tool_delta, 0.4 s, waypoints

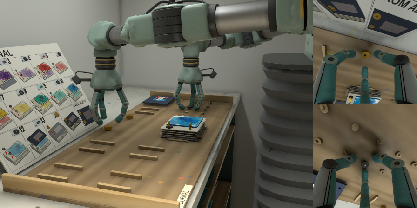R 128 301 1240, 1 100 0, -31 0 -95, 42, tips 0 -29 147, 25 14 147, -25 15 146. L -148 275 979, 0 100 0, -46 0 89, 48, tips 0 32 147, 27 -16 147, -28 -16 147. Base. Camera 325, 0 23 97, 100 0 0

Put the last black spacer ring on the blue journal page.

R500500501500500500480t500512500i490494500m510494500 L500500500500500500499t500501500i500500500m500500500 B500500500
